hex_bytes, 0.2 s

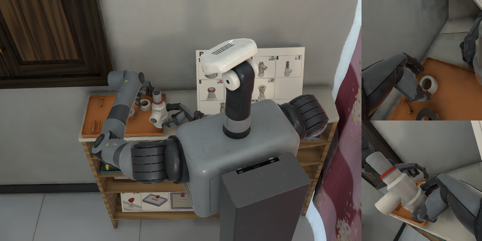R -138 1264 1115, -94 30 -13, -14 -1 99, 51, tips 17 12 124, 27 80 125, 6 79 125, -14 42 57. L -227 1276 1237, 0 100 0, -51 0 -86, 60, tips 17 -8 124, 27 -85 125, 6 -85 125, -13 -40 67. Base. Camera 1325, -4 75 66, 100 6 0

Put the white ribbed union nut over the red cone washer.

800800800800800800A0B8008008008008008008008008008008008007FE805802800800800554800800800800800800800800800800800800800800800
